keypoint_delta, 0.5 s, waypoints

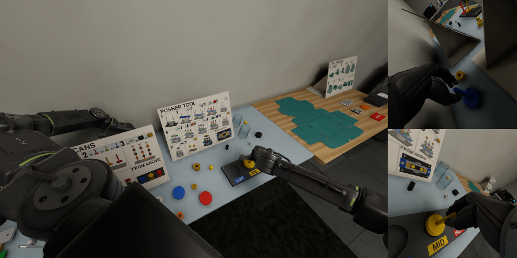R 295 560 340, 6 99 13, 43 -14 89, 4, tips 14 31 105, 20 48 106, 5 47 106, -8 35 49, -18 34 45. L -348 558 464, 0 100 0, -91 0 -41, 20, tips 13 -23 105, 20 -54 105, 6 -56 105, -8 -34 56, -18 -33 50. Base. Head 35 46. Camera 655, 0 72 69, 100 0 0

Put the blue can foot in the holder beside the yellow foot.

R502511505498500494494504486t500508498i499496499m500496498r500500500l501499502 L500526500516500507484500493t500491500i500509500m500510500r500499499l500500499 B500500499
